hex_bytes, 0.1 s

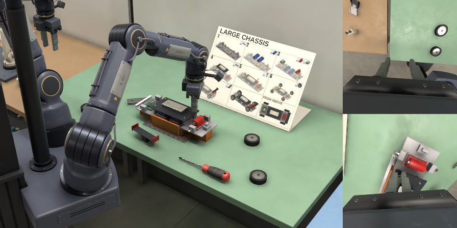R 73 1013 1606, -1 100 0, -17 0 -99, 8. L -491 884 1879, 0 100 0, 79 0 -62, 48. Base. Camera 1101, -1 54 84, 100 1 0

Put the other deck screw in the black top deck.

7FF800800807814A9DFFF8008008008008008008F9800800800
